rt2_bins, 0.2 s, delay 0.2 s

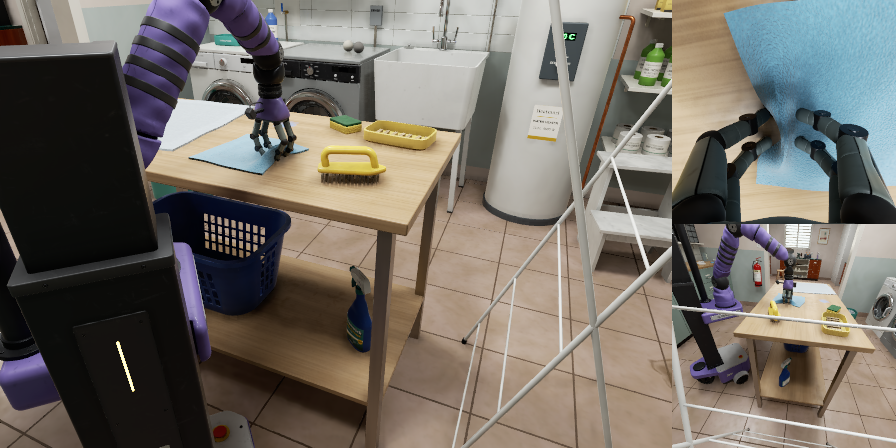R 401 -361 846, 0 0 -100, 79 61 0, 28, tips 18 -23 146, 18 21 145, -18 20 145, -18 -23 146. Camera -699 -104 1257, 81 -32 -49, -37 -93 0

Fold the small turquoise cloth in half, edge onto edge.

0 128 128 128 128 128 128 242 128 135 126 128 119 126 128 118 125 128 137 125
